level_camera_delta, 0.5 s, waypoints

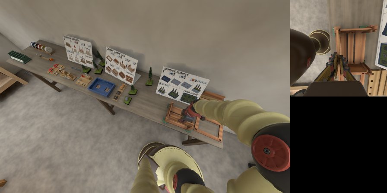R 296 774 209, 0 100 0, 38 0 92, 7. Base. Camera 928, 0 88 48, 100 0 0

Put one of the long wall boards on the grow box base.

R500559501500500500493 B500500500
